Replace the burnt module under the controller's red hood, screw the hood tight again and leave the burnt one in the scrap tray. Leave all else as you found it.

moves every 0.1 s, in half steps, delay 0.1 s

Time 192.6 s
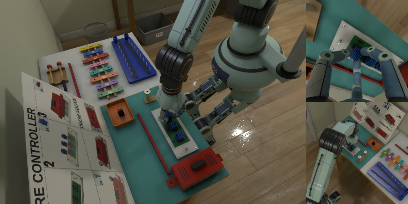C554 R512646342500600500546500411019t500483646i515509646m484509646e553526393

hold
R500506500
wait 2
R500506500t500513494i484489490m516490491
R499508502t500514493m517490490
Ri483489489
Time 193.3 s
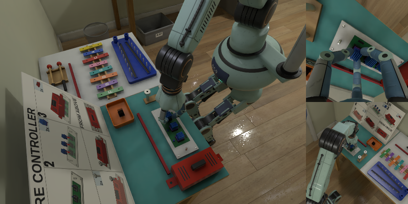C554 R512647342500600500546500411019t500483646i515508646m484509646e553527393

R500508500i483489490
R500510500
R502512501
hold
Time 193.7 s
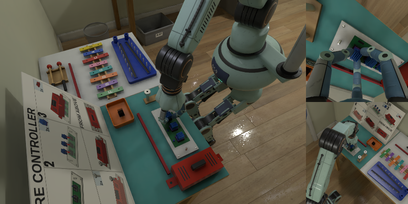C554 R512647342500600500546500411018t500483646i515508646m484509645e553527393

R500510500
hold
hold
hold
R499508502
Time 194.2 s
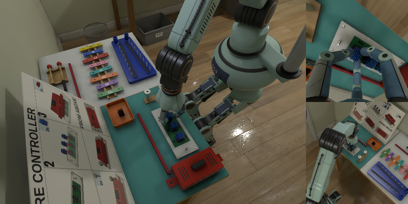C554 R512647342500600500546500411018t500483646i515508646m484509645e553527393

R499510502
hold
R502510501
hold
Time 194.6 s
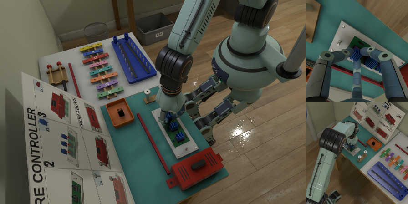C554 R512648342500600500546500411018t500484646i515508646m484510645e553527393

R500510500
R502512501
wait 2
R502508501
R502506501
R502504501
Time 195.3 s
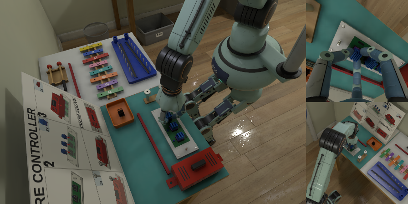C554 R512648342500600500546500411018t500483646i514508646m484509645e553527393

hold
R500502500
Ri484490491m517489491
R500500500
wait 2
Rt500511495i487492493m513491493
Rt500504499i495497498m505497498
Rt500499500i501500500m499501500
Rt500497500i503502500m497502500
Rt500495500i504502500m496502500
Rt500491500i509505500m492504500
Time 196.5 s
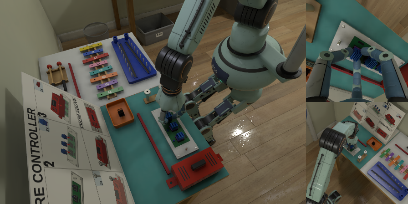C554 R512648342500600500546500411023t500481646i516509646m482510646e553527393

Ri507504500m494503500
Rm497502500
hold
hold
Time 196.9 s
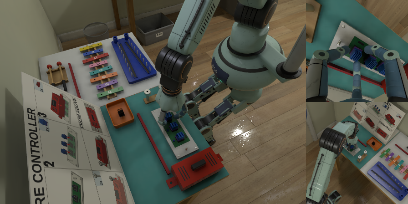C554 R512648342500600500546500411039t500472646i524514646m476514646e553527393

hold
R499498502
R499494502
R500486500
R501478498
R501472498
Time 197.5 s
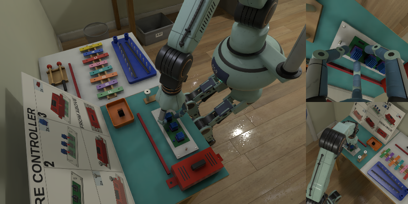C554 R512646342500600500546500411039t500472646i524514646m476514646e554526394

R500470500
R500468500
R501466498
R501478498
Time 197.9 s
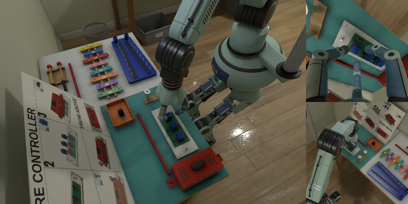C554 R512640342500600500546500411039t500472646i524514646m476514646e556524396

hold
R500500500
hold
Rt500497500i502501500m498501500
R502498496
R503496493
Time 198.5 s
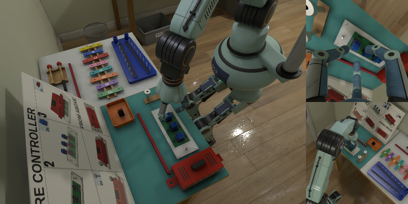C554 R513637342500600500546500411041t500471646i525514646m475514646e557523397

R507492485
R511488476
R514488469
R515488463
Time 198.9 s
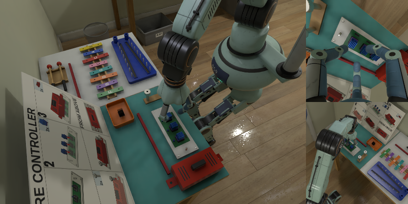C554 R514635338500600500546500411044t500469646i526515646m474515646e558523395

R518488455
R519490452498502499500
R521494448
R522498446
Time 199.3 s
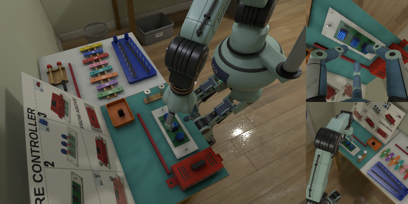C554 R518633330500600500545500411044t500469646i526515646m474515646e558524392

R520500445
R522500446500502500500
R523500444
R523500444
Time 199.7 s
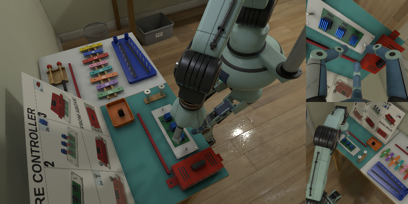C554 R523632318500600500544500410044t500469646i526515646m474515646e559528385

R522500446
R523500449
R519500454
R517500457500502500500
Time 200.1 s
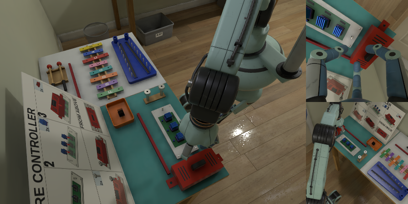C554 R528632304500600500544500410044t500469646i526515646m474515646e560534376

R516502464
R516504470
R510506478
R505508485
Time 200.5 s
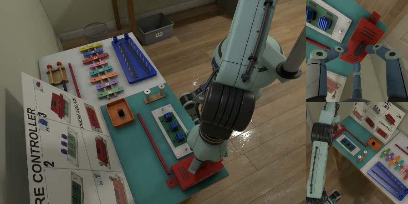C554 R531632298500600501543501410044t500469646i526515646m474515646e561537372

R502512490
R502514496
R503516499
R502518501
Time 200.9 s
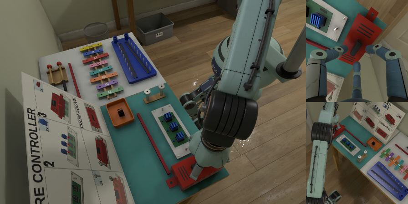C554 R532635295500600500543500410044t500469646i526515646m474515646e561539370

R500520500
R500518500
R501516498
R501512498
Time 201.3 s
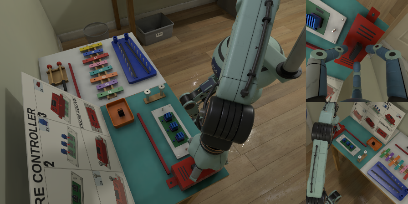C554 R532639295500600500543500410044t500469646i526515646m474515646e561541369

R498508499
R500506500
R500504500
hold
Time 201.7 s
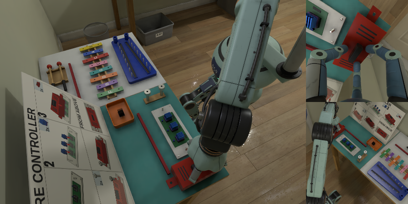C554 R532641295500600500543500410044t500469646i526515646m474515646e560541368

hold
Rt500504500i496498500m503498500
hold
Rt500504500
Rt500504500i496498500m503498500
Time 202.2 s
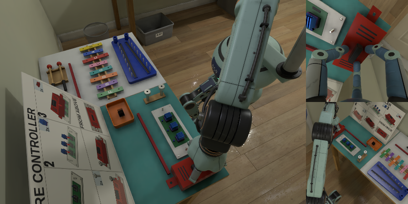C554 R532641295500600500543500410038t500473646i523513646m476513646e560541368

Rt500504500i496498500m503498500
Rt500504500
Rt500504500i496498500m503498500
Rt500504500i496498500m503499500
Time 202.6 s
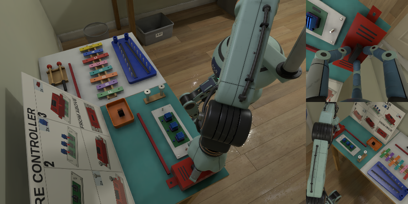C554 R532641295500600500543500410030t500477646i519511646m479512646e560541368

Rt500504500i496498500m503499500
Rt500504500i496497500m503498500
Rt500504500i496497500m503498500
Rt500499500i496497500m503498500
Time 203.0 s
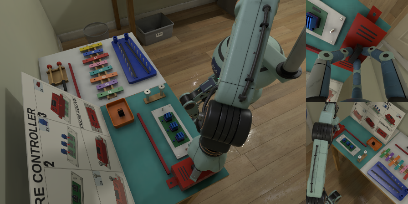C554 R532641295500600500543500410022t500481646i515509647m483510646e560541368

Ri496497500m503498501
Ri495496500m499500501
Ri495496499m498501500
Ri494496499
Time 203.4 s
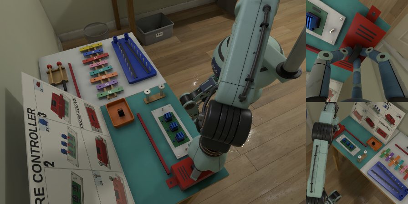C554 R532641295500600500543500410019t500480647i512508648m484509647e560541368

Rt500503499i496497497m505497498
Rt500510496i490493493m513493494
Rt500515493i485490489m519489490
Rt500516492i485488489m516490490
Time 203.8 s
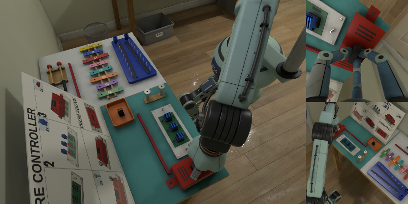C554 R532641295500600500543500410011t500481646i507506645m490507644e560542368

Ri488488491m509492494
Rt500516493i489488492m508492495
Ri490488492
Ri490487492m507491495
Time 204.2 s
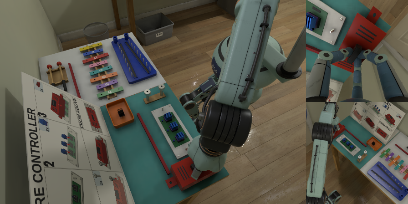C554 R532641295500600500543500410008t500481646i505506645m492506643e560542368

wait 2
R500498500t500515492i491486491m507490494
R499496502
R499492502i492485491
R500490500
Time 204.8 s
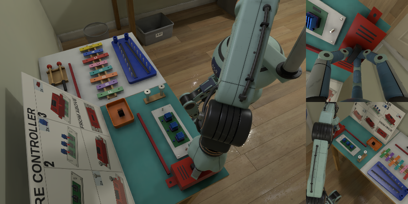C554 R532641295500600500543500410008t500481646i505505645m492505643e560541369

R500486500
R500482500i493486492m506491495
R500478500
R501478498
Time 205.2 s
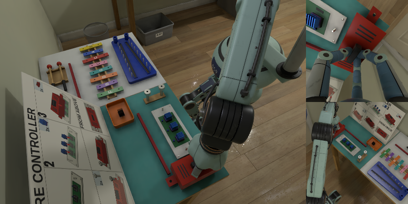C554 R532638295500600500543500410008t500480646i505505645m492505643e561540369

R501478498t500517492i494485493m504491496
R500478500
R499478502
R499478502
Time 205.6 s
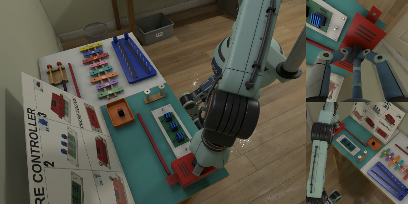C554 R532633295500600500543500410008t500480646i505504645m492505643e561539370

R500480500
R500482500
R500484500500494500500t500518491i495485493m503490496
R499486502500486500500
